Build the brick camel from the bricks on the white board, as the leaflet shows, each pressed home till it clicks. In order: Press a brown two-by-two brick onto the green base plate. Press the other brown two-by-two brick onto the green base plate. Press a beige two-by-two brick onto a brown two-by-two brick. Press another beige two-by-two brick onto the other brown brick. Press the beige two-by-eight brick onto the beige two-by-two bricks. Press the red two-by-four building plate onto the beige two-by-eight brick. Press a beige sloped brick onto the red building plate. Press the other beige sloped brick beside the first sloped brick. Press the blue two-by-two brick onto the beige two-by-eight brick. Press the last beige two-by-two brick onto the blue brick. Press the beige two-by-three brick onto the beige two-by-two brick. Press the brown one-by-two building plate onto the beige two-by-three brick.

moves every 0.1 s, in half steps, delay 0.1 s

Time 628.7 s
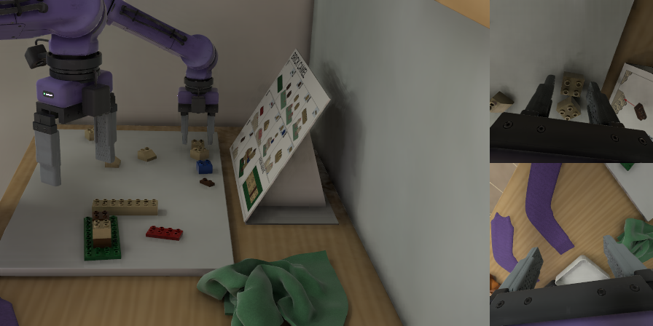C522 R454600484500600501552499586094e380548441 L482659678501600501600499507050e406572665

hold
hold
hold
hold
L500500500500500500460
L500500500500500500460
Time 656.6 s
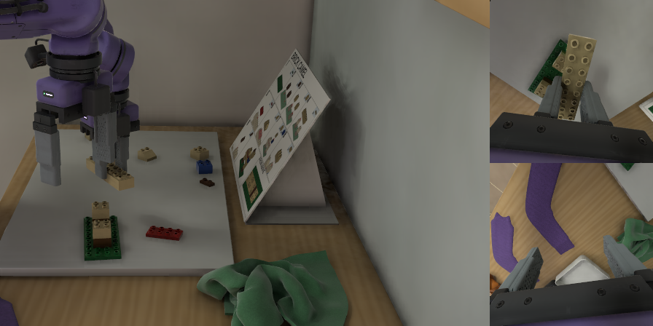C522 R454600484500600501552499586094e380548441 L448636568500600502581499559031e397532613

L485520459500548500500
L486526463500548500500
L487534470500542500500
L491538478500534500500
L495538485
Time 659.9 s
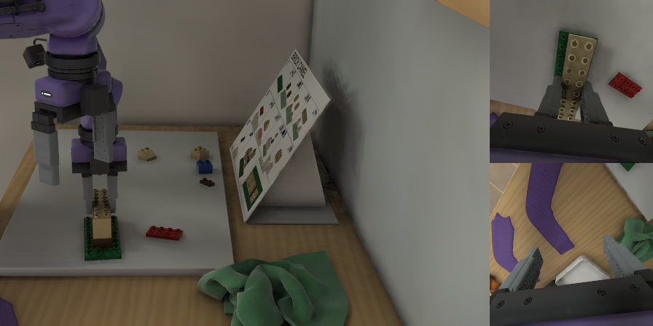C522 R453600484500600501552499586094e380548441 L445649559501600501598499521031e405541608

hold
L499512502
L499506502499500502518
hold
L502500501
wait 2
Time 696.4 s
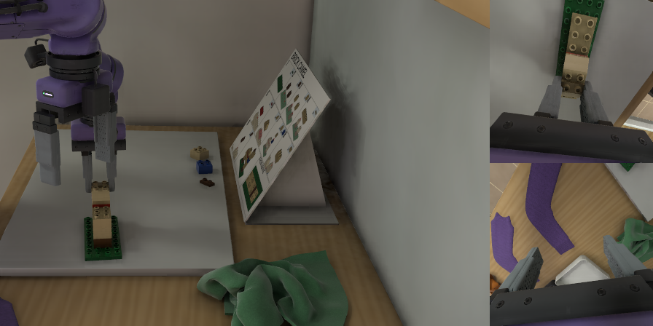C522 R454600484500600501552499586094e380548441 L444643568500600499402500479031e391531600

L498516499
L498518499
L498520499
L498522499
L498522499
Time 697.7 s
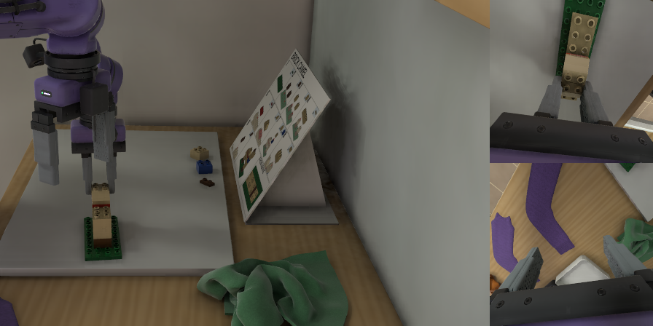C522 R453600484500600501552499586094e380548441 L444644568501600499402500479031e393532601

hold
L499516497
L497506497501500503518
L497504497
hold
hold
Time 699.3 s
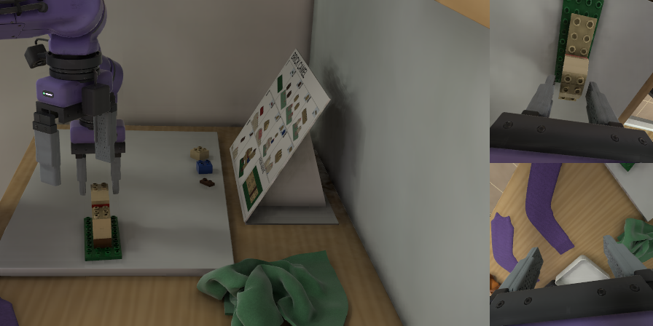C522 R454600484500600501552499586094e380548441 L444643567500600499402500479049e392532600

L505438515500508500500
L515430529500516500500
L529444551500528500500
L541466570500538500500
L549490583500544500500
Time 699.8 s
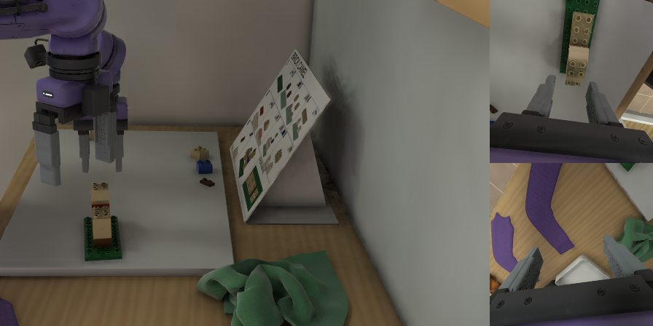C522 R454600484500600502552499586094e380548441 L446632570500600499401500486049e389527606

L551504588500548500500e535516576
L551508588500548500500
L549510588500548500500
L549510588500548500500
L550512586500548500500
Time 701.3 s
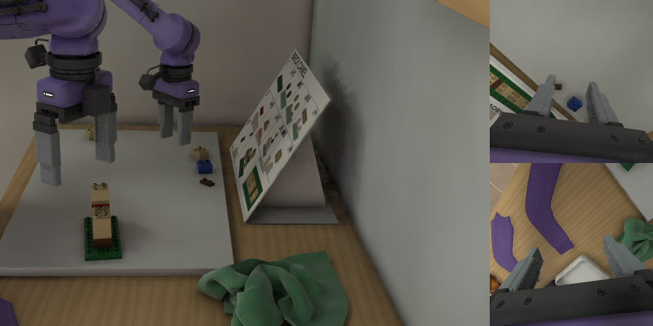C522 R454600484500600502552499586094e380548441 L475636620499600499432500574049e403544645

L548514591502548501500
L549520590502548501500
L544536579500548500500
L538552567501546498500
L527562544501536498500
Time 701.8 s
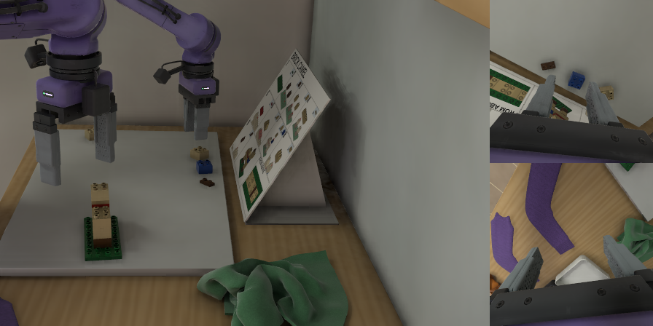C522 R454600484500600502552499586094e380548441 L485639638498600500460499591049e407555652

L518562526501522498500
L509550510500512500500
L504536501
hold
L501508498501500498500
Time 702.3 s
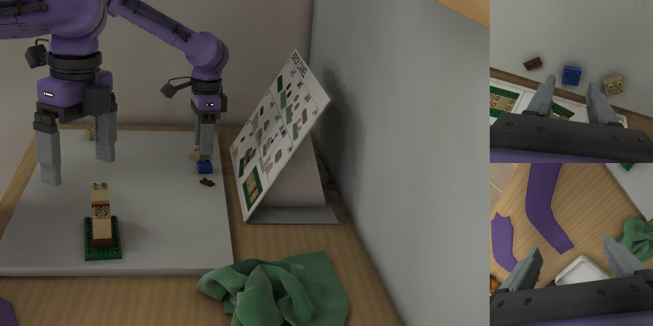C522 R454600484500600501552499586094e380548441 L488650643498600500475500597049e411564653

hold
hold
L500500500
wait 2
L499508502
L499516502
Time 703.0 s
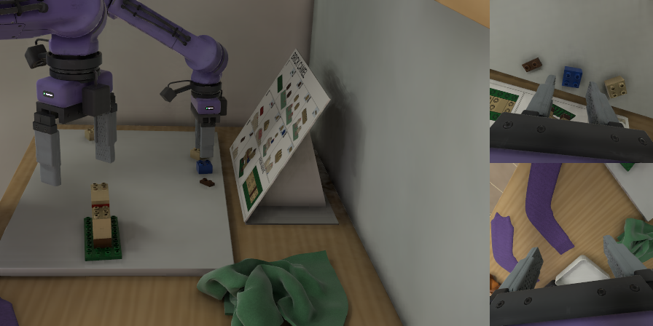C522 R454600484500600501552499586094e380548441 L488651643499600500475500597049e411564653

L499528502e504520506
L499536502
L499540502
L499538502
L500532500
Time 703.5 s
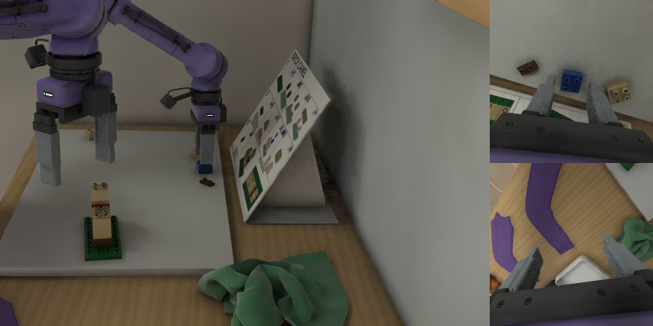C522 R454600484500600501552499586094e380548441 L488656644499600500475500597049e412567653

L500524500
L500516500
hold
hold
hold
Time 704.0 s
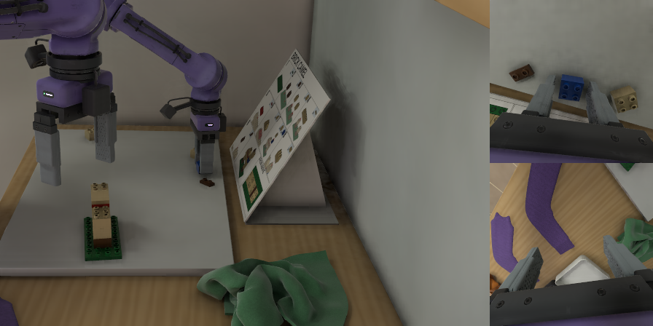C522 R454600484500600501552499586094e380548441 L488661644499600500475500597049e413570653

hold
L500500500500500500460
L500500500500500500460
L500500500500500500460
L499500502500500500490
L500500500500500500490
L500498500500500500490
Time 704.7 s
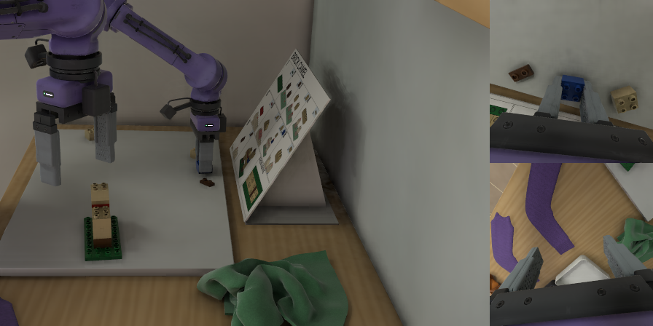C522 R454600484500600501552499586094e380548441 L488661644499600500475500597031e413570653

hold
hold
L500500500
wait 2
L500492500
L500482500
L500464500
L497444501500502500500
L498420499500514500500
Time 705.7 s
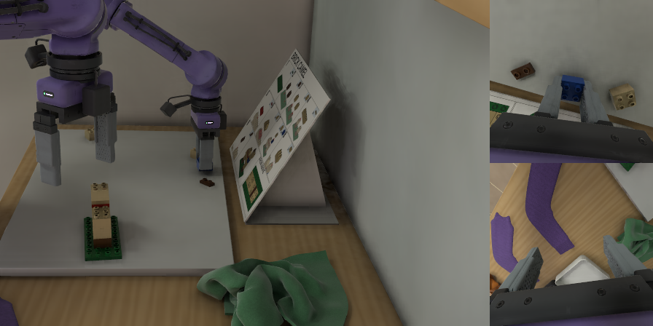C522 R454600484500600501552499586094e380548441 L488659644499600500475500597031e412569653

L499398497500526500500
L499384497499538502500
L496382492499544502500e475460510
L487396470499546502500
L476418443500546500500
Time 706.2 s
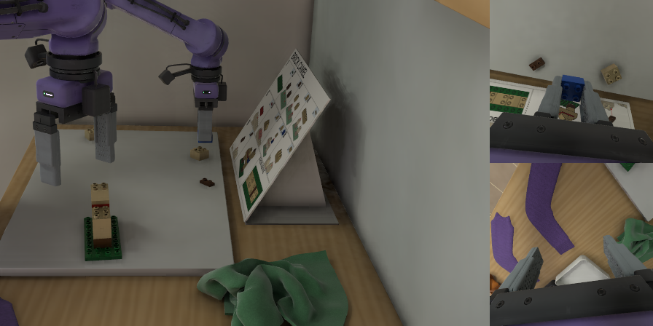C522 R454600484500600501552499586094e380548441 L488640643499600500492500600031e408560654

L464446415500548500500
L456470397500548500500
L451486387499548502500e489472490
L448496384499548502500
L449498386499548502500
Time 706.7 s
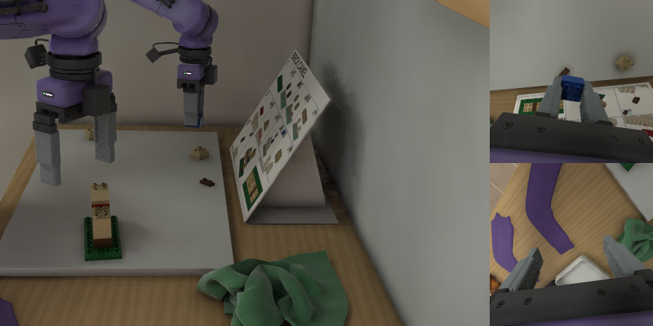C522 R454600484500600501552499586094e380548441 L482629628500600501524500597031e404552654

L448500388500548500500
L448500388500546500500e504488476
L448500388500546500500
L449502386499546502500
L452502385499548502500
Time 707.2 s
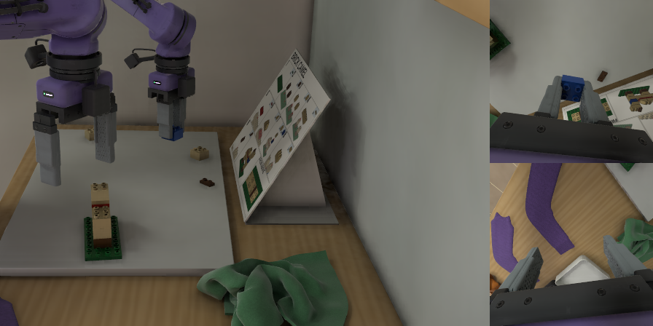C522 R454600484500600501552499586094e380548441 L472629606500600501553499585031e404549649

L452502385500548500500e517496459
L454500384500548500500
L452500385498548499500
L450500385498548499500
L449500386497548501500
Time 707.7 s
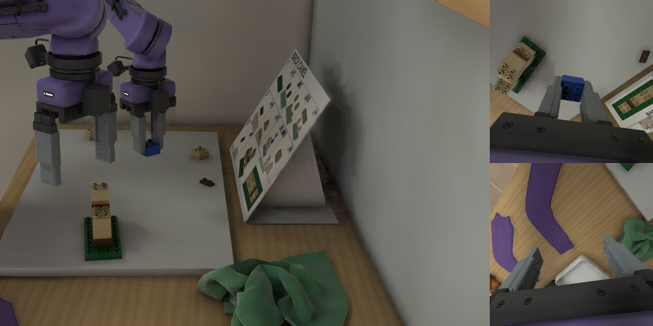C522 R454600484500600501552499586094e380548441 L463629583500600502577499563031e408548641

L449498386500548500500e517506440
L451498387500548500500
L450504389500546500500
L453522394498540499500
L457542406497532501500
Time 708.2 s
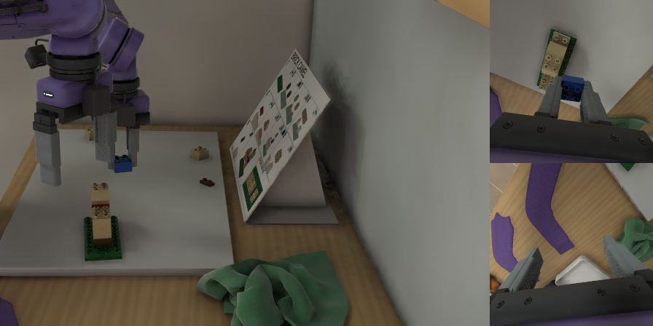C522 R454600484500600501552499586094e380548441 L453629561500600502594499535031e411548629

L469558432
L481566459e520534467
L490556481500504500500
L496542494
L498524499
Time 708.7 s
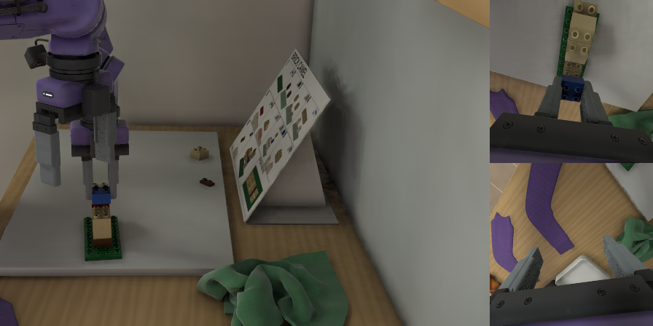C522 R454600484500600502552499586094e380548441 L447639548500600501598500522031e414553619

hold
hold
hold
hold
L499504502
L499508502
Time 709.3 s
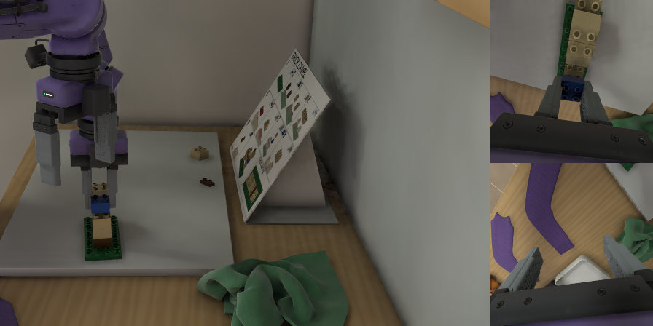C522 R454600484500600501552499586094e380548441 L447642548500600501598500521031e415555618

L501510503
L501508503
hold
L499502502
hold
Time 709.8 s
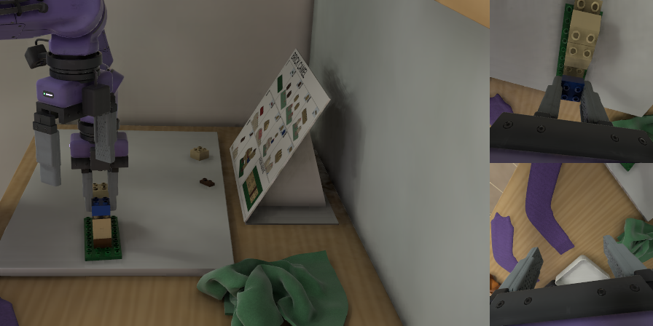C522 R454600484500600501552499586094e380548441 L447643549500600501598500521031e415555618

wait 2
L500502500
L500504500
L500508500
L500510500
L499512502
L499514502
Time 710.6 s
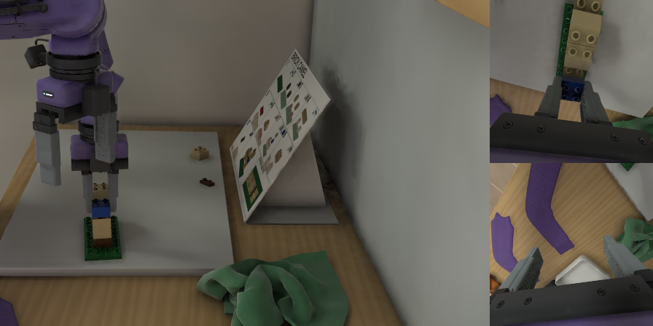C522 R454600484500600501552499586094e380548441 L447644549500600501598500521031e415556618

L499518502
L501522503
L501522503
L499522502
L499524502
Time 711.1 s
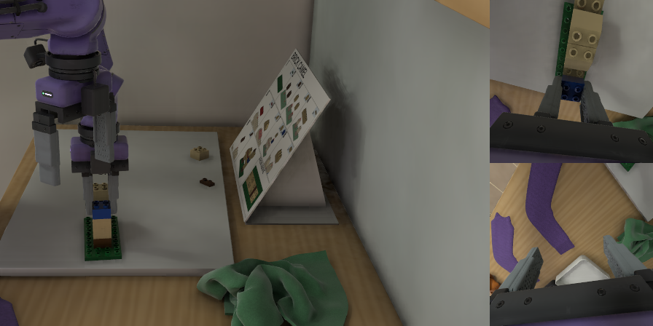C522 R454600484500600501552499586094e380548441 L447645549500600501598499521031e416556618

hold
hold
L504502499500500500500
hold
hold
hold
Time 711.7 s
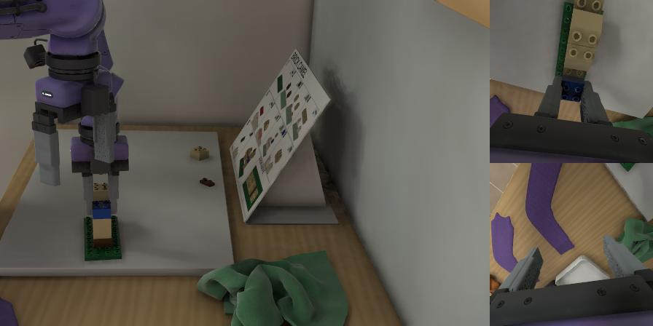C522 R454600484500600501552499586094e380548441 L447645549500600501598500521031e416556618

L500500500500500500500
hold
hold
hold
L500500500500500500521
hold
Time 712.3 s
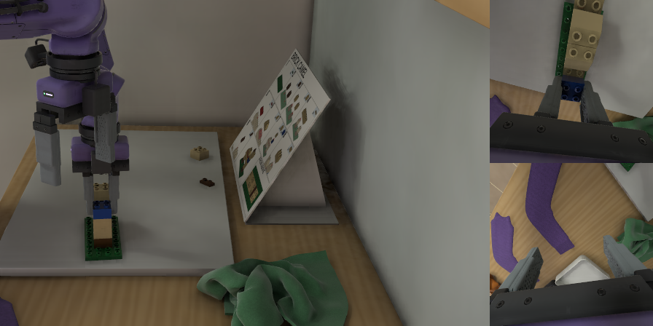C522 R454600484500600501552499586094e380548441 L447645549500600501598500521031e415556618

hold
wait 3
L499504502
L499504504
L499486504
L499458504500498500500
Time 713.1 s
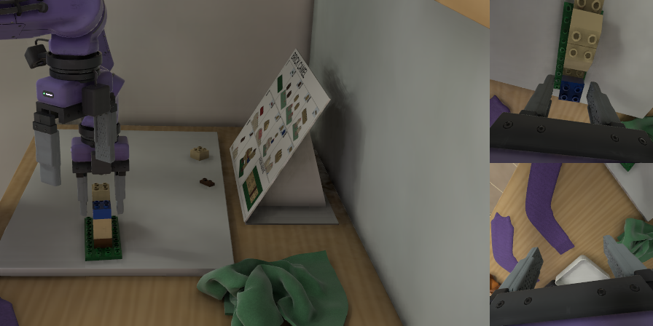C522 R454600484500600501552499586094e380548441 L447645549500600501598500521052e416556618

L500424506500496500500
L504404514500494500500e477458524
L511410540500490500500
L523434568500488500500
L530464594500486500500
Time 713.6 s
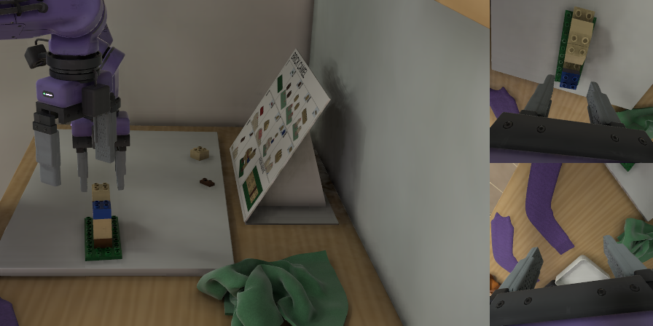C522 R454600484500600502552499586094e380548441 L448633551500600501597499524052e412550622

L534490608500484500500e485496578
L536502615501484503500
L536508615501484503500
L537510617502484501500
L535512616500484500503e482512574
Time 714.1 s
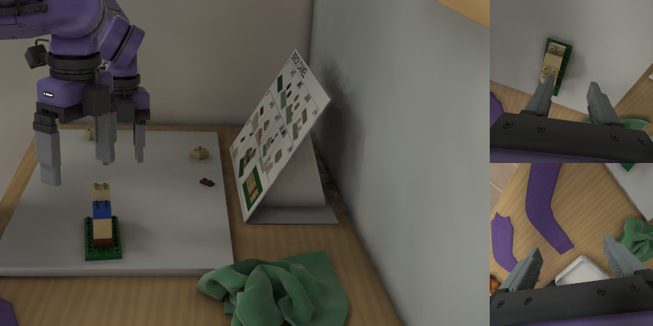C522 R454600484500600502552499586094e380549441 L454629571500600501594500534052e409548636

L534512618500484500500
L534512620500482500496
L536512619502482501500e479518565
L538510615502482501500
L540510614502484501500
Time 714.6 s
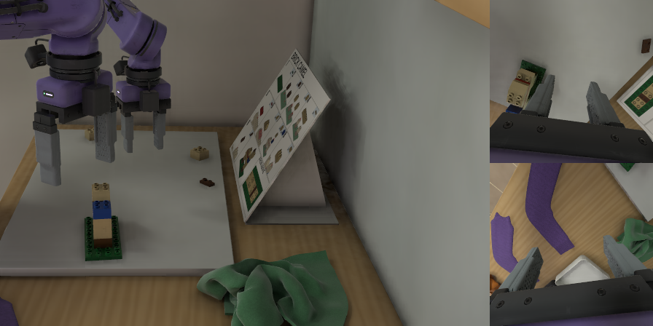C522 R454600484500600502552499586094e380549441 L461631594500600500590500544051e405550650

L541510612500484500500
L540512614500484500500
L538510615501484498503e485524543
L537510617503484499500
L536510621502484501497
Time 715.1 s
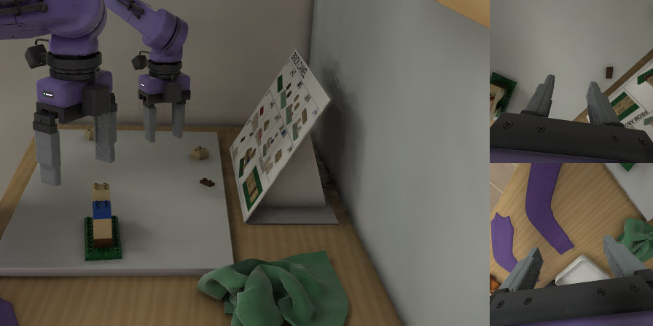C522 R454600484500600502552499586094e380549441 L469633616499600500584500554052e402554660

L536510621502484501500
L536508619500482500500e492528529
L537508617501484498500
L539510618501484498500
L537514617500484500500
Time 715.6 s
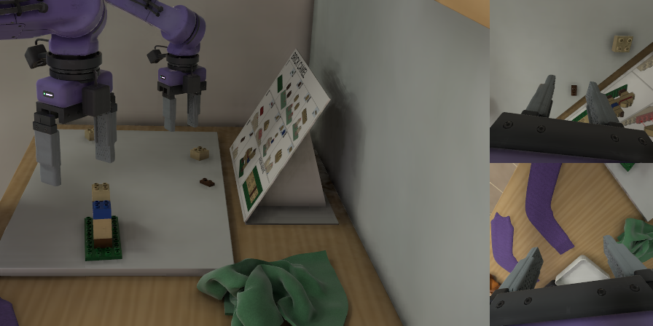C522 R454600484500600502552499586094e380548441 L476635639499600501578500563049e399559666

L533516616502482501500
L530534606502482501500
L525554590503484499500
L518570562501488498500e516548502
L511572534501492498500
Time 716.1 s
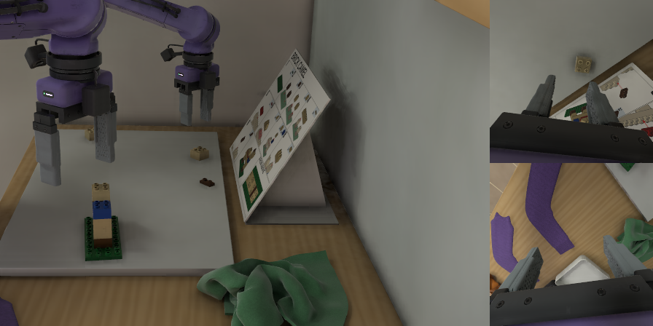C522 R454600484500600501552499586094e380548441 L482640660499600501570500571049e402566667

L506560513
L503542503
L500524500
hold
hold
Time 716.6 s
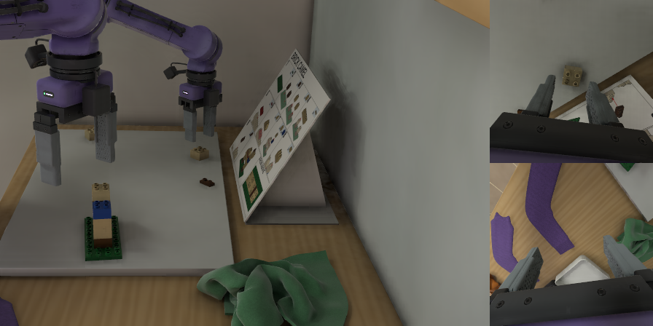C522 R454600484500600501552499586094e380549441 L484651665499600501568500574049e404572667

hold
hold
hold
L500508500
L502516501500498500500
L502528501
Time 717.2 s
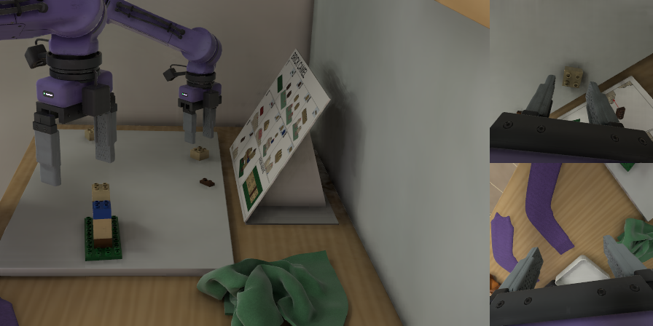C522 R454600484500600501552499586094e380549441 L484652665500600501568500574049e404572667

L501536503
L502540501
L500538500
L500530500
L500522500
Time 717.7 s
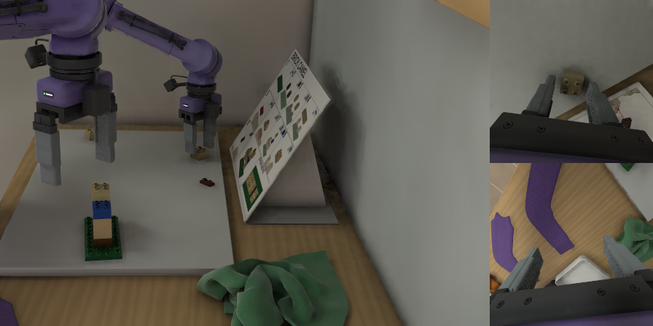C522 R454600484500600501552499586094e380549441 L484658665499600501567500574049e405575666

hold
L500506500
hold
hold
hold
L500500500500500500460
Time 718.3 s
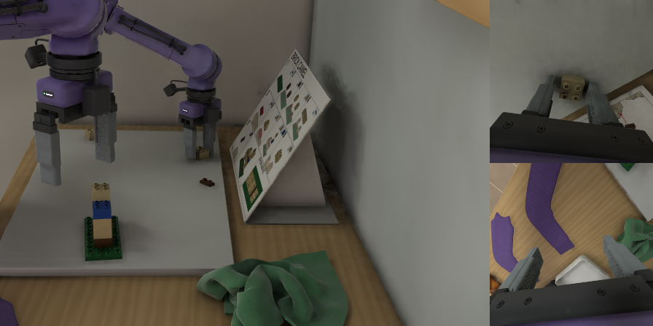C522 R454600484500600501552499586094e380549441 L484661665499600501567500574049e406576666

L500500500500500500460
L500500500500500500462
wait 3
L500492500
L498482499
L498462499
